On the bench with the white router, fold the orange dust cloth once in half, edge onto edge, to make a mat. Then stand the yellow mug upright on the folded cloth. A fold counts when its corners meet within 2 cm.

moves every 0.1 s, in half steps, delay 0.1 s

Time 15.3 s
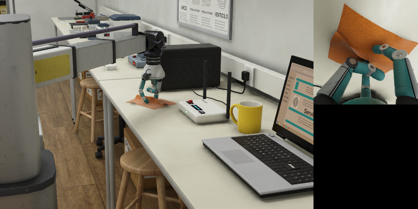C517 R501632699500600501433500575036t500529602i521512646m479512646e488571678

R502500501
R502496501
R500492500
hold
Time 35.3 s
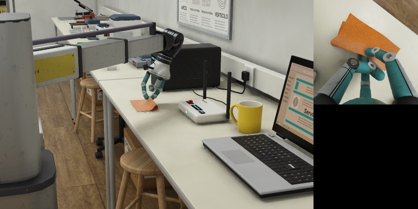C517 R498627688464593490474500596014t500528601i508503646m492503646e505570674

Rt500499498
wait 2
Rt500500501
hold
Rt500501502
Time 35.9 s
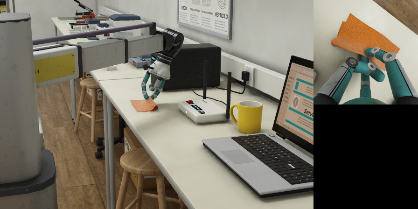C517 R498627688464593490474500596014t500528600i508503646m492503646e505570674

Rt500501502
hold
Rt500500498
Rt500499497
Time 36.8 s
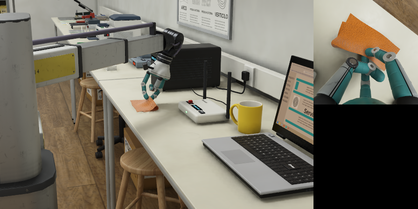C517 R498627688464593490474500596014t500528600i508503646m492503646e505570674

Rt500501502
hold
hold
Rt500499498
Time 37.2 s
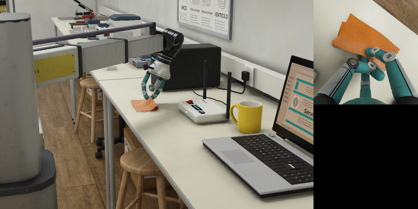C517 R498627688464593490474500596014t500527600i508502646m492503646e505570674

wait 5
R500504500t500501501
R500514500t500501502e498514499
R500524500e498524499
R500524500e498524499
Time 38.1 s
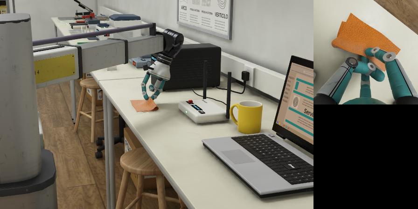C517 R498628688464593490474500596014t500528601i508502646m492503646e505572674

Rt500500499
Rt500499498
hold
hold
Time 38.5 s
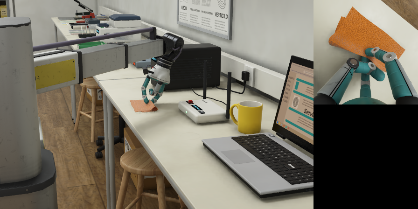C517 R498631688464593490474500596014t500528600i508502646m492503646e505574674

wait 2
Rt500501501
Rt500501502
R499500502498502499500
R502500505498506499500
R505500509496512498500t500500499
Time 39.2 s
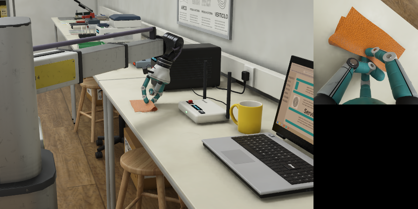C517 R498631689464593490475501597014t500528602i508502646m492503646e505574675

R512500513493520497500t500499498
R514500519488528497500
R515500521486532497500
R515500521486532497500
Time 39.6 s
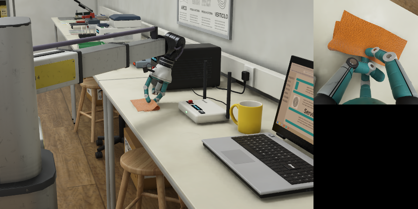C517 R500631692464593490493508599014t500527600i508502646m492503646e507574678

R513500521489530495500t500500501
R512500518491526496500t500501501
R507500514494518498500t500501502
R505500509496512498500t500501502
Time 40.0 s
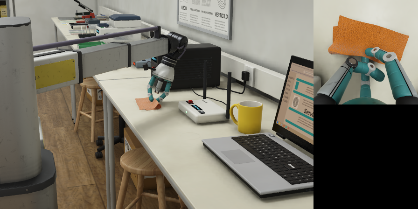C517 R503631696464593490512515598014t500528601i508502646m492503646e510574682

hold
Rt500499498
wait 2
Ri506506499m499502500
Ri506506500
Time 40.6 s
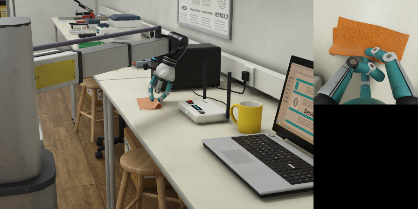C517 R503631696464593491514515598014t500527600i508502645m492503646e510574682

Ri506506500
Rt500501501i509506501
Rt500501502i510506502
Rt500501502
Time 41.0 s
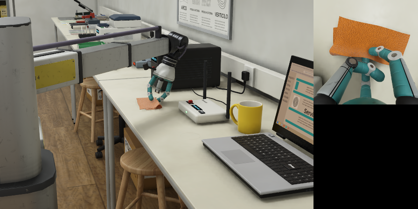C517 R503631696464593491514515598022t500528600i516510645m491505646e510574682

Ri505503501
Rt500499498
hold
hold
hold
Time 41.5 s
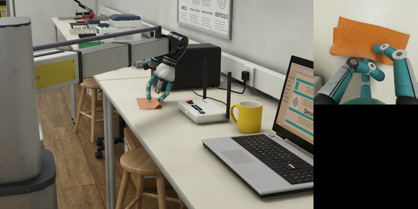C517 R503631696464593491514515598027t500527600i523513647m491505646e510574682

R510500502
R520500504t500500501
R527500503t500501501
R527500503t500501502
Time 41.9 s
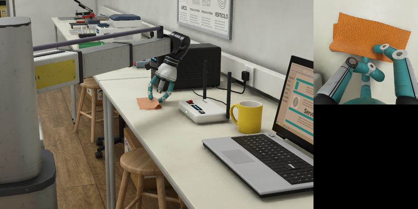C517 R506631697464593491514515598027t500528600i523513647m491505646e513574683

R518500503t500501502
hold
hold
hold
R500496500
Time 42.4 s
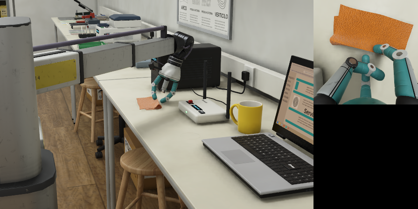C517 R509631697464593491514515598028t500529602i523513647m491505646e515574683

R500486500e500486500
R500476500e500476500
R500476500e500476500
hold
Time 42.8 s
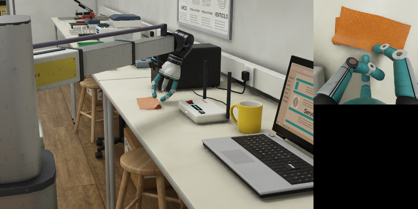C517 R509628697464593491514515598028t500529602i523513647m491505646e515570683

hold
hold
hold
hold
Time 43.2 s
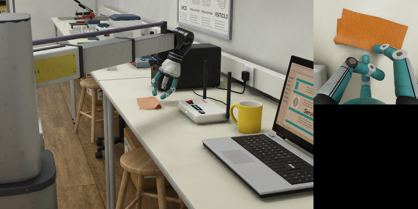C517 R509627697464593491514515598028t500529602i523513647m491505646e515570683

R506500474502494501500
R512500451504488502500
R515498437506484502500
R513500443506484502500
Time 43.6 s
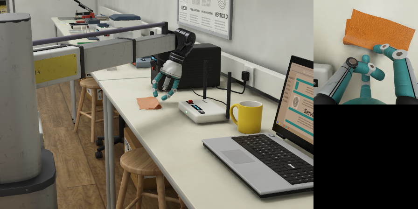C517 R510627689464593490507513599028t500529602i523513647m491505646e516570676

R511500457504488500500
R505502476503494497500
R506506492503498493500
R505510498503498486500
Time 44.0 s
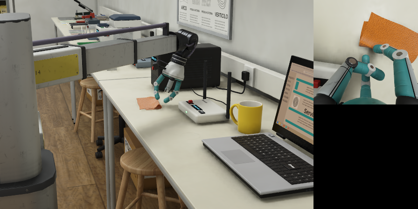C517 R512627683466594491502510599028t500529602i523513647m491505646e516570670

R504512502506500481500
R502514501507500477500
R503512499508500475500
R502510501508500471500
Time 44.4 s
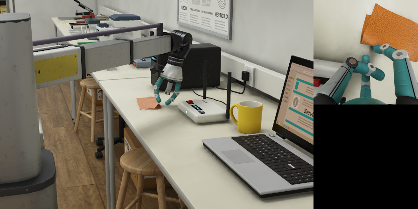C517 R513630683481598495502505600028t500529602i523513647m491505646e509570667

R500508500508500471500
R498504499508500471500
R499502497506500481500
R500500500
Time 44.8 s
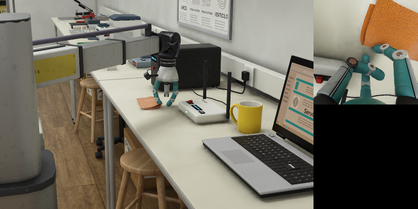C517 R514631683499600500503500600028t500528602i523513647m491505646e499570663

R502500501
hold
hold
hold
R500492500e500492500
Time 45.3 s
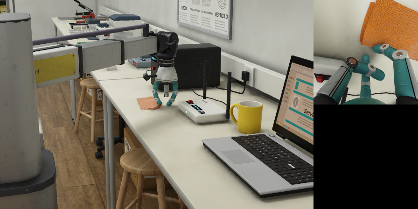C517 R514631683500600500503500600028t500529602i523513647m491505646e499570663

R500478500e500478500
R500462500e500464500
R500450500e500456500
R500440500e500452500
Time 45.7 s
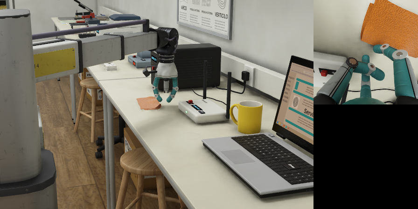C517 R514625683500600500503500600028t500529602i523513647m491505646e499563663

R500440500e500454500
R500442500e500454500
R500442500e500454500
R500440500e500454500
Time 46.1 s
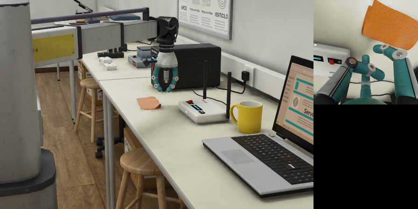C517 R514615683500600500503500600028t500529602i523513647m491505646e499553663

R500440500e500454500
R500442500e500454500
R500446500e500454500
R500456500e500456500
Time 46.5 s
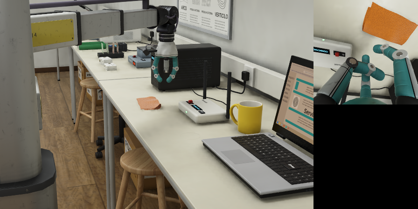C517 R514605683500600500503500600028t500529602i523513647m491505646e499543663

R500474500e500474500
hold
hold
hold
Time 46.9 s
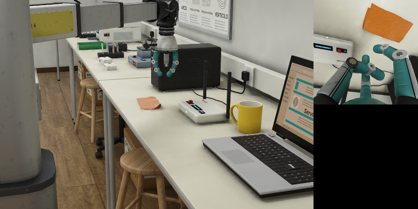C517 R514601683500600500503500600028t500529602i523513647m491505646e499540663

hold
R507498473500492500500t500483527i490494500m496503501
R516498446500482500500t500455543i493496500m493504500
R525498417500472500500t500459536i497498499m490506500
R529500404500466500500t500463519i505503499m489506500
